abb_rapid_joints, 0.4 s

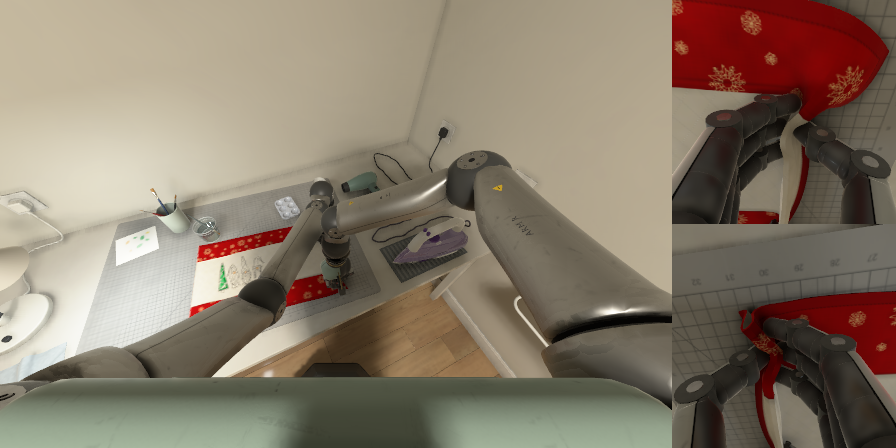R joints 85 5 -122 91 -58 -7 70, 446 1 771, 1 0 -100, -27 96 0, 1, tips 0 -19 143, 23 -7 143, 0 0 145, -23 -7 143. L joints 34 -12 -18 57 14 -93 112, 625 42 770, 0 -1 -100, 26 -97 1, 2, tips 0 16 142, 23 4 143, 0 -4 145, -23 -1 143. Torso joints 768. Base. Head 0 52. Camera 128 0 1488, 61 0 -79, 0 -100 0
T_ROB_R: MoveAbsJ [84.5,4.7,-121.6,90.7,-57.6,-6.7,70.1], vmax, fine, tool0;
T_ROB_R: g_MoveTo 1.2;
T_ROB_R: Set_thumb [0.0,-19.2,143.0];
T_ROB_R: Set_index [23.0,-6.8,143.2];
T_ROB_R: Set_middle [0.0,-0.3,145.4];
T_ROB_R: Set_ring [-23.0,-6.6,143.2];
T_ROB_L: MoveAbsJ [33.9,-11.9,-17.7,57.0,14.5,-92.5,111.8], vmax, fine, tool0;
T_ROB_L: g_MoveTo 2.2;
T_ROB_L: Set_thumb [0.0,16.2,142.5];
T_ROB_L: Set_index [23.0,3.6,143.2];
T_ROB_L: Set_middle [0.0,-3.8,144.8];
T_ROB_L: Set_ring [-23.0,-1.1,143.2];
Set_torso [767.8];
Set_base [0.0,0.0,0.0];
Set_head [0.0,52.0];

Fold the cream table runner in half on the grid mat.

T_ROB_R: MoveAbsJ [85.7,4.8,-120.3,92.5,-59.3,-6.4,71.8], vmax, fine, tool0;
T_ROB_R: g_MoveTo 0.0;
T_ROB_R: Set_thumb [0.0,-3.3,136.9];
T_ROB_R: Set_index [23.0,-9.0,141.7];
T_ROB_R: Set_middle [0.0,-10.7,141.5];
T_ROB_R: Set_ring [-23.0,-10.7,141.1];
T_ROB_L: MoveAbsJ [33.2,-11.0,-18.3,60.8,15.0,-95.8,111.3], vmax, fine, tool0;
T_ROB_L: g_MoveTo 0.0;
T_ROB_L: Set_thumb [0.0,1.1,136.6];
T_ROB_L: Set_index [23.0,8.3,141.8];
T_ROB_L: Set_middle [0.0,7.2,141.8];
T_ROB_L: Set_ring [-23.0,2.5,142.0];
Set_base [-0.1,0.0,0.0];
Set_head [-0.1,52.0];
